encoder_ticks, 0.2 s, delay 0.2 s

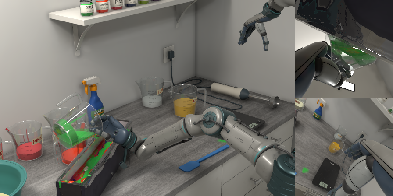R joints 166 20 30 71 -10 -81 37, 570 -164 412, 0 0 -100, 99 13 0, 93, tips 15 -10 122, 21 103 119, 4 105 123, -13 105 119, -28 101 98. L joints 103 -6 -30 56 -74 -103 80, 646 483 226, -40 74 53, -91 -26 -33, 0, tips 16 -40 121, 22 -52 120, 4 -55 122, -12 -59 118, -27 -56 107. Torso joints 779. Camera -519 1003 854, 78 -49 -38, -55 -84 -4
3932,2274,2393,2856,1929,1128,2468,93,15,-10,122,21,103,119,4,105,123,-13,105,119,-28,101,98,3220,1980,1704,2689,1204,874,2964,0,16,-40,121,22,-52,120,4,-55,122,-12,-59,118,-27,-56,107,779

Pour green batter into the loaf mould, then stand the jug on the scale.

3933,2275,2393,2858,1929,1128,2468,93,15,-10,122,21,103,119,4,105,123,-13,105,119,-28,101,98,3219,1979,1701,2691,1204,870,2967,0,20,-71,103,21,-43,117,5,-45,118,-12,-57,118,-26,-55,107,779
